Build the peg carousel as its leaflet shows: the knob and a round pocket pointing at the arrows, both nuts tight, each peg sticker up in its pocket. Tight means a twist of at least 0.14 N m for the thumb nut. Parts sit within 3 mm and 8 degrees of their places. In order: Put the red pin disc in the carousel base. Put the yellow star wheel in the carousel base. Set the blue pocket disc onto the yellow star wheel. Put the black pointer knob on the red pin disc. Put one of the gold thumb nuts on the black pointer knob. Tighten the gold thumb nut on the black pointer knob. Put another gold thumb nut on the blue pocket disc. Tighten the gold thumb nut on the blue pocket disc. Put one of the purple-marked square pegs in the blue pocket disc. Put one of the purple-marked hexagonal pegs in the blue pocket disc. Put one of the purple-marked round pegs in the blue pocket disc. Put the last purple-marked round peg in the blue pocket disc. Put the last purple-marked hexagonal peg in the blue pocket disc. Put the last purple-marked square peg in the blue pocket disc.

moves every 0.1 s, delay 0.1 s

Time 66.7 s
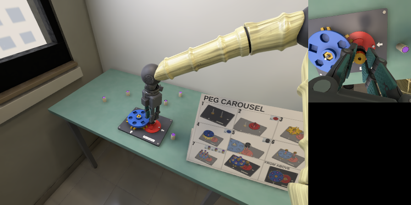C541 R500630378499600500546500411022e601517343 E497541

R500502500500554499500e482478494
R500502500500554499500
R499502500500555499500
R499502500499556499500e476476491
R499502500500556499500
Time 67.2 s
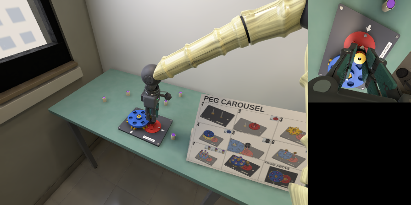C541 R500631378499600500458500409022e594508340 E497541

R499502500500556499500
R500502500500556499500
R500502500500556499500e466474487
R500502500500556499500
R499502500500556499500
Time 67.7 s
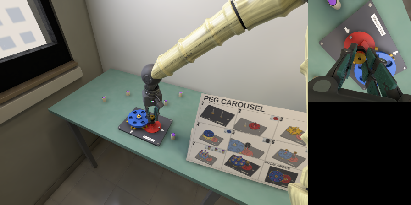C541 R500630378499600500400499491022e580494334 E497541

R500502500500556499500e458477484
R500502500500555499500
R500502500500556499500
R500502500499556499500e453484483
R500502500499556499500
